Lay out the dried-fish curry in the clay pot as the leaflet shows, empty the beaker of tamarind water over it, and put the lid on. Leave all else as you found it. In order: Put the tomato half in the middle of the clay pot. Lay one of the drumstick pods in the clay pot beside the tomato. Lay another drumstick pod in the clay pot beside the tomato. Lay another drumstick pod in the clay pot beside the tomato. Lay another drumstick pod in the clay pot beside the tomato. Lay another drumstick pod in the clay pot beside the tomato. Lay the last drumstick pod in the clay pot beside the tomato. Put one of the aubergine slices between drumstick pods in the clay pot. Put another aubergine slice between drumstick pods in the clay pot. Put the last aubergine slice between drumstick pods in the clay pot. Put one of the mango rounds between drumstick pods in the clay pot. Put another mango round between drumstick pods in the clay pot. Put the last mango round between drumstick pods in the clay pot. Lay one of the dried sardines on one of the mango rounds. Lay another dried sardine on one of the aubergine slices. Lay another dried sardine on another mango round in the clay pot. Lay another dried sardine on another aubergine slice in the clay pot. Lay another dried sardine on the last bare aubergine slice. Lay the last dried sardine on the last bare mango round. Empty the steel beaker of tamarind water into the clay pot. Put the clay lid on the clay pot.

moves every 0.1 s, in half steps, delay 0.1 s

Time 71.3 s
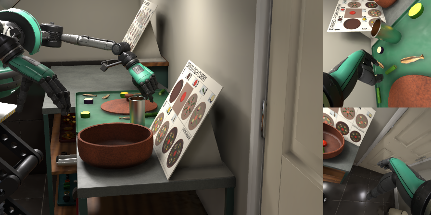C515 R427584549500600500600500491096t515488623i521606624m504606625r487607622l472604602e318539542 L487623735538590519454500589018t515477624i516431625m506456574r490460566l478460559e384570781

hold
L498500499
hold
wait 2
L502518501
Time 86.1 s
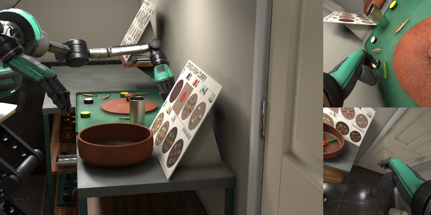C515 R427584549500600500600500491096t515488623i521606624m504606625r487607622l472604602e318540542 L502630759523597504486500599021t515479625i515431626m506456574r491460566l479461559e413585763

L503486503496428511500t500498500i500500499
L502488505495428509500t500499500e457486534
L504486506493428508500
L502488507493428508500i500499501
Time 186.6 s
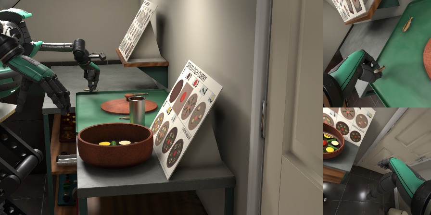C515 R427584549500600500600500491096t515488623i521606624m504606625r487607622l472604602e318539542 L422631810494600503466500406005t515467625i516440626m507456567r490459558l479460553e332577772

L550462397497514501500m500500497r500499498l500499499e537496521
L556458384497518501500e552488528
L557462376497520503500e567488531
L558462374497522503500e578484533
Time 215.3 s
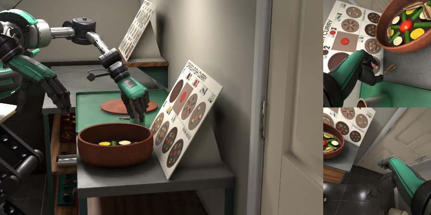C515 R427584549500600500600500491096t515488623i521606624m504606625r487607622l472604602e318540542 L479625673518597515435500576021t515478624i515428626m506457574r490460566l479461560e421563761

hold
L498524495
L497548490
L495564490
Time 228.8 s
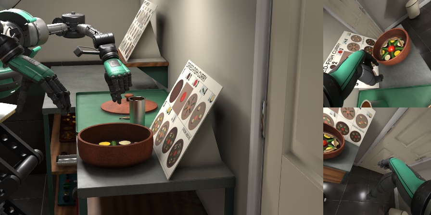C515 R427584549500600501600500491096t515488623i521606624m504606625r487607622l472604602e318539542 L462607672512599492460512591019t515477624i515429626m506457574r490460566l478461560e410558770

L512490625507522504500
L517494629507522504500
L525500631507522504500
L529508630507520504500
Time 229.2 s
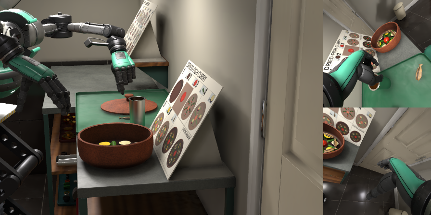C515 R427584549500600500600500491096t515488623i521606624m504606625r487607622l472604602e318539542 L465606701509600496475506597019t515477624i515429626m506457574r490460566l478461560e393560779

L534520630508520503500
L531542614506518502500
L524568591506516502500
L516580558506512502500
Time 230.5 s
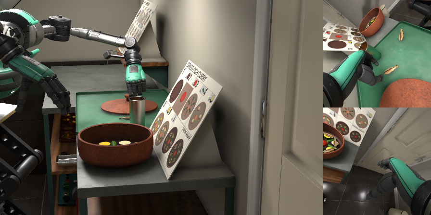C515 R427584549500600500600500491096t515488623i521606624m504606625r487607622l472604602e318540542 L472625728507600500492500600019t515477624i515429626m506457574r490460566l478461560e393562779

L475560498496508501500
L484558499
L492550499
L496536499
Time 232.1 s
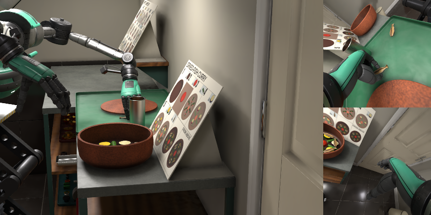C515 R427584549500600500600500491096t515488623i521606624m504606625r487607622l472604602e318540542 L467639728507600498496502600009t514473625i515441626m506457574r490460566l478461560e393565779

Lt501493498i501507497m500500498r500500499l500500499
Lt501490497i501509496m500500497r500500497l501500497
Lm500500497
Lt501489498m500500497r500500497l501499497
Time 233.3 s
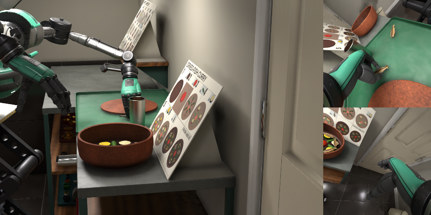C515 R427584549500600500600500491096t515488623i521606624m504606625r487607622l472604602e318540542 L467637728507600498496502600008t514472625i516442626m506456566r491459558l479459553e392565779

L501424492502504501500
L502412482504506501500
L502400469504508499500m500499499r500498499l500499499
L502400444504512499500
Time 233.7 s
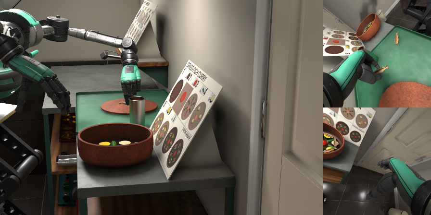C515 R427584549500600500600500491096t515488623i521606624m504606625r487607622l472604602e318540542 L467622726507600499499501600008t514472625i516442626m506456563r490458556l478459552e391562780

L499408415506514500500e546474484
L500426388506514500500e565474471
L501444372508516501500e579476459
L501468361506516500500e588480447
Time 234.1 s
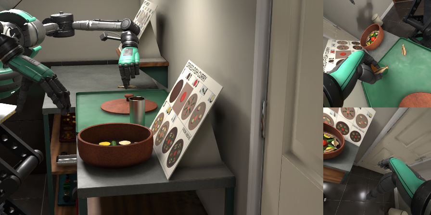C515 R427584550500600500600500491096t515488623i521606624m504606625r487607622l472604602e318540542 L468604710508600502508498600008t514472625i516442626m506455563r490457556l478458551e399558777

L502486359507516498500e589482437
L500504358505516498500e588488427
L499522360507516498500e585492417
L500536363505516498500e580496407
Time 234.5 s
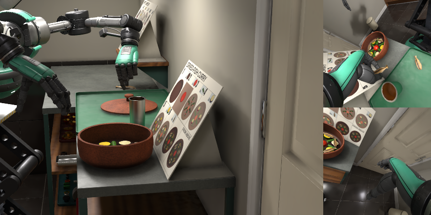C515 R427584549500600500600500491096t515488623i521606624m504606625r487607622l472604602e318540542 L468600682508599506519492598008t514472625i516442626m506455563r490457556l478458551e418555764

L500548365505514498500e571500402
L499558373503512497500e561510400
L500560384503512499500e550518403
L501554403501510498500
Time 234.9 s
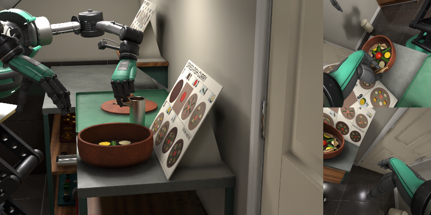C515 R427584549500600500600500491096t515488623i521606624m504606625r487607622l472604602e318539542 L468608655509599510529488595008t514472625i516442626m506455563r490457556l478458551e433554744

L502546427501506498500
L500532456
L500516481499502497500
hold
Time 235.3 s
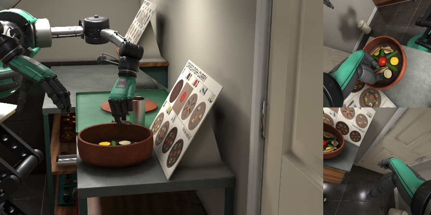C515 R427584549500600500600500491096t515488623i521606624m504606625r487607622l472604602e318539542 L468618639510599511534486593008t514472625i516442626m506455563r490457556l478458551e439558729

hold
hold
hold
L507520511
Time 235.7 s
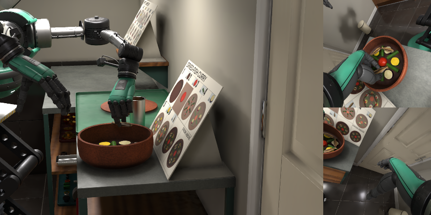C515 R427584549500600500600500491096t515488623i521606624m504606625r487607622l472604602e318539542 L468618638511599511534486593008t514472625i516442626m506455563r490457556l478458551e439559729

L514542520
L514556520
L510554514e499520502
L504544506
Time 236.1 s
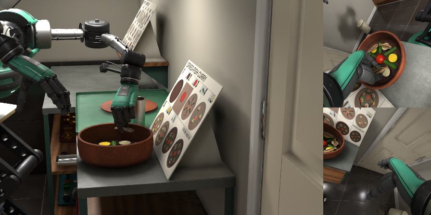C515 R427584549500600500600500491096t515488623i521606624m504606625r487607622l472604602e318539542 L471626641511599511534486593008t514472625i516442626m506455563r490457556l478458551e438563730

L502532501t502492498i501507498
L498520499t500497499i500502499
L499510502t500501500i500499500
L500502500t500501500i500499500
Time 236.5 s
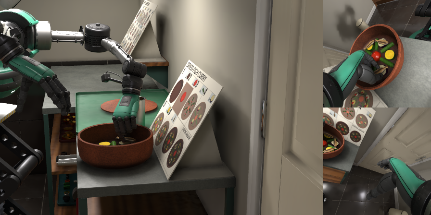C515 R427584549500600500600500491096t515488623i521606624m504606625r487607622l472604602e318539542 L471633642511599511534486593009t515472625i516442626m506455563r490457556l478458551e439565729

L500500500t500502500i500498500
Lt500502500i500498500
Lt500505500i499493500m500500502r500501501l500501501
Lt500503500i499492500r500501502
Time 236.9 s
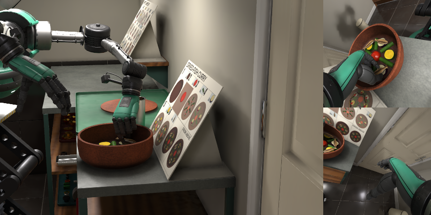C515 R427584549500600500600500491096t515488623i521606624m504606625r487607622l472604602e318539542 L471633642511599511534486593012t514474625i516440626m506455563r490457556l478458551e439565729

Lt500501500m500501507r500502506l501502505
Lt501498500m500503506r500501504l501501503
L500494500m500501507r500501506l501501506
L500484500m500500505r500501505
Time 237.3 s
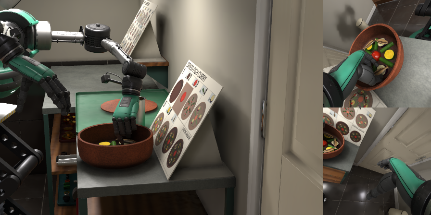C515 R427584549500600500600500491096t515488623i521606624m504606625r487607622l472604602e318539542 L471633642511599511534486593017t515476625i515432626m506457569r490459560l478460555e439565729

L500470500l500501504
L499458502
L494446506499494502500t500502500i500498500m500500501r500500501
L487436514501486504500e494464525
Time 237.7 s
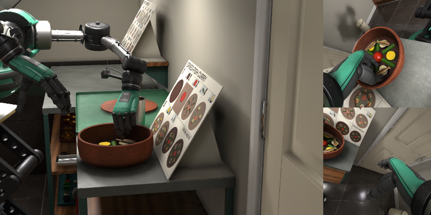C515 R427584549500600500600500491096t515488623i521606624m504606625r487607622l472604602e318539542 L471626642511599511534486593016t515475625i515431626m506457573r490460565l478461559e438562731

L471436530501476509500e485458545
L450448548500464513500e472464569
L435462567499452515500e453470596
L428480581496442518500
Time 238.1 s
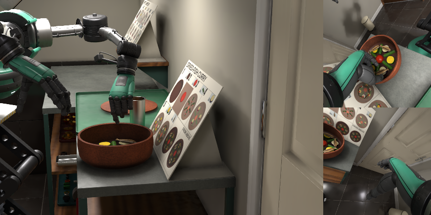C515 R427584549500600500600500491096t515488623i521606624m504606625r487607622l472604602e318540542 L465616647505599512520488597019t515477625i515429626m506457574r490460566l478461559e435556739

L432492589494436519500
L437506593491434520500
L449510595490436518500
L456518597488436517500
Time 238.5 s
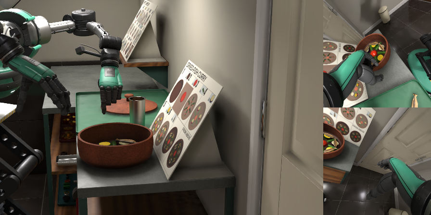C515 R427584550500600501600500491096t515488623i521606624m504606625r487607622l472604602e318539542 L451613664489599505478493597019t515477625i515429626m506457574r490460566l478461559e420554762

L465526602488434517500
L471534609486434516500
L482540610485438512500
L489546606485444507500
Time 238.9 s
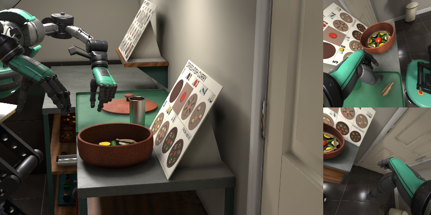C515 R427584549500600501600500491096t515488623i521606624m504606625r487607622l472604602e318539542 L443618685479597488438497578019t515477625i515429626m506457574r490460566l478461559e392560779

L494542591487456506500e382518512
L499534571492470504500e417514501
L502524545495482502500e449508500
L503510522e479502499
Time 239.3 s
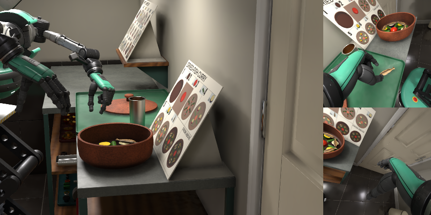C515 R427584550500600500600500491096t515488623i521606624m504606625r487607622l472604602e318540542 L441627703481594472416500555019t515477625i515429626m506457574r490460566l478461559e367564784

hold
hold
hold
hold
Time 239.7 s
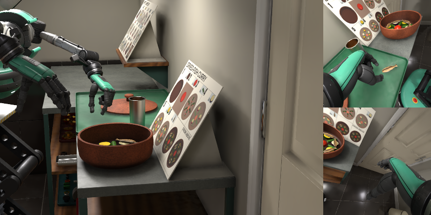C515 R427584549500600500600500491096t515488623i521606624m504606625r487607622l472604602e318540542 L441628706482594470414500552019t515477625i515429626m506457574r490460566l478461559e365565783

L494508485
L487516470499500497500
L483526458
L484532461499500496500
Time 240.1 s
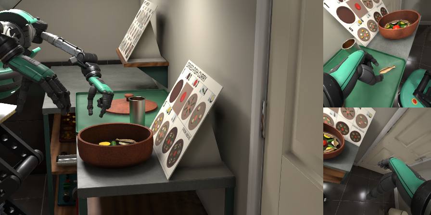C515 R427584549500600500600500491096t515488623i521606624m504606625r487607622l472604602e318540542 L440630702483594470414501552019t515477625i515429626m506457574r490460566l478461559e366564784

L487536470499500497500
L493536483
L496530492
L499522497
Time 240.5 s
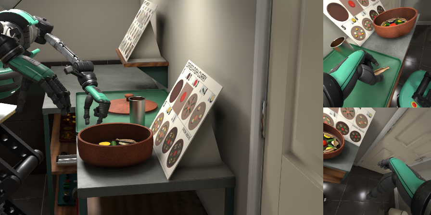C515 R427584549500600500600500491096t515488623i521606624m504606625r487607622l472604602e318540542 L438638696484594470415502552019t515477625i515429626m506457574r490460566l478461559e372564783

L499512502
hold
L500502500
Lt499496500i500504500
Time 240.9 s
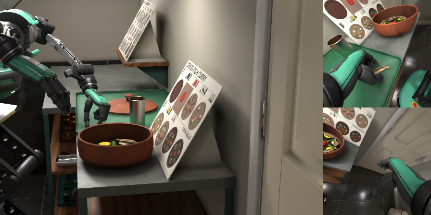C515 R427584549500600500600500491096t515488623i521606624m504606625r487607622l472604602e318540542 L438640696484594470414502552019t516477625i515429626m506457574r490460566l478461559e373564783

Lt499494500i500506500
Li500507500
L500502500t499494500i500507500
Lt499494500i500507500
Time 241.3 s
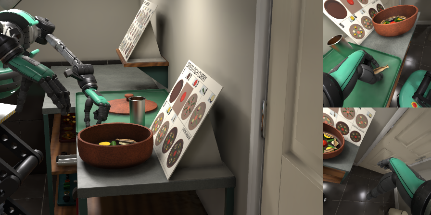C515 R427584549500600500600500491096t515488623i521606624m504606625r487607622l472604602e318540542 L437640696484594470414502552012t516473625i515436626m506457574r490460566l478461559e374564783

Lt499494499i501507499
Lt499493499i501507499
Lt499494498
Lt500490497i502509497m500500498r500500498l501499498
Lt500489497i502510497m500500497r500500497
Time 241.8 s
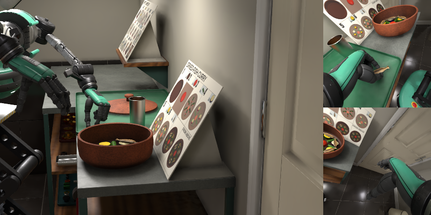C515 R427584549500600500600500491096t515488623i521606624m504606625r487607622l472604602e318540542 L437640696484594470414502552008t516471625i516441626m506457574r490460566l478461559e373564783

Lm500500497l501500497
Li501509497m500500497r500500497l500500498
Lm500500497r500500497l500500498
Lm500500497r500500497l500500498
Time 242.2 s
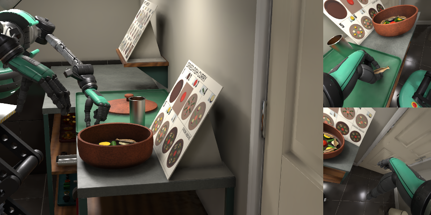C515 R427584549500600500600500491096t515488623i521606624m504606625r487607622l472604602e318540542 L437640696484594470414502552007t516471625i516441626m507457569r490460561l479460556e373564783

hold
Lm500500497r500499497l500499498
L500496500
L500486500m500500497r500499497l500499498
L501470496t501490498i501507498m500499497l500499498
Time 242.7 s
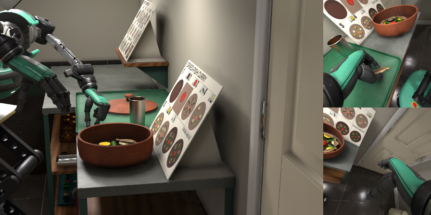C515 R427584549500600500600500491096t515488623i521606624m504606625r487607622l472604602e318540542 L437639696484594470414502552007t516471625i516441626m507456566r490459558l479459553e373564783

L503458492500502500500t501493498i500505498m500499499r499499499
L507450479502504501500m500500501r499499501l500500501
L514448460501506503500m500500503r500500502
L521448439503510503500t501494499r500500503l501501502
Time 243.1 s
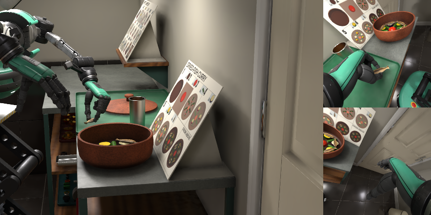C515 R427584549500600500600500491096t515488623i521606624m504606625r487607622l472604602e318540542 L438631693483594470415502553008t516471624i516440626m507456565r490458557l478459552e373564783

L527448420504514506500
L531452403506516506500e638472460
L536458388506520508500
L539468378508522507500
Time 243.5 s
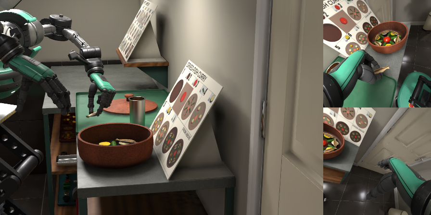C515 R427584550500600500600500491096t515488623i521606624m504606625r487607622l472604602e318540542 L444621676477594475421497561008t516471625i516440626m507456567r490458560l479460554e393561779

L540478370508522509500
L539490372506520506500t501492498i501507498m500500501e622476385
L537500379504518506500i501508498m499500500r500500499e599486384
L530506398503514503500t501491498m500500499l500500499e573496398
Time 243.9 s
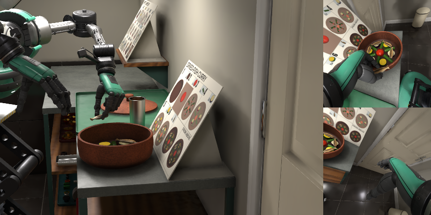C515 R427584549500600500600500491096t515488623i521606624m504606625r487607622l472604602e318539542 L452616651468593484432489572008t516471625i516440626m507456567r490458560l479460554e423555759

L522512423503508503500t501490497i502510497m500500498r500499498l500499498e549504419
L516508453502504501500m500500497r500499498e528506450
L507502479r500499498e510502478
Lt501491498i501508497
